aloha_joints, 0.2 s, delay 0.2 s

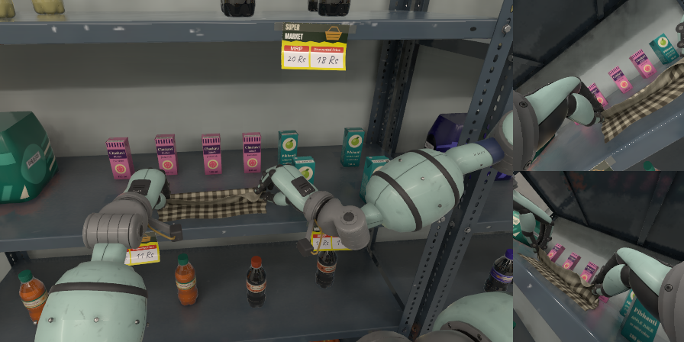R joints 120 -18 -108 96 -163 72 -61, 476 324 860, 68 45 -58, 48 32 82, 0, tips 14 39 126, 21 50 126, 4 50 126, -12 47 122. L joints -33 67 64 116 81 -46 1, 474 533 855, 64 -4 -76, -76 6 -64, 0, tips 14 -41 125, 21 -51 126, 4 -50 126, -12 -47 122. Torso joints 81. Camera -114 397 1231, 88 -9 -48, -10 -99 0
[-0.571, 1.165, 1.111, 2.018, 1.405, -0.796, 0.026, 0.00, 0.014, -0.041, 0.125, 0.021, -0.051, 0.126, 0.004, -0.050, 0.126, -0.012, -0.047, 0.122, 2.101, -0.313, -1.885, 1.667, -2.848, 1.251, -1.061, 0.00, 0.014, 0.039, 0.126, 0.021, 0.050, 0.126, 0.004, 0.050, 0.126, -0.012, 0.047, 0.122, 0.081]

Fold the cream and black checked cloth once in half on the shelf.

[-0.583, 1.164, 1.116, 2.014, 1.426, -0.852, 0.008, 0.00, 0.017, -0.061, 0.117, 0.020, -0.038, 0.120, 0.005, -0.043, 0.122, -0.012, -0.047, 0.122, 2.079, -0.321, -1.901, 1.679, -2.858, 1.258, -1.049, 0.00, 0.015, 0.052, 0.122, 0.021, 0.042, 0.123, 0.004, 0.046, 0.124, -0.012, 0.047, 0.122, 0.081]
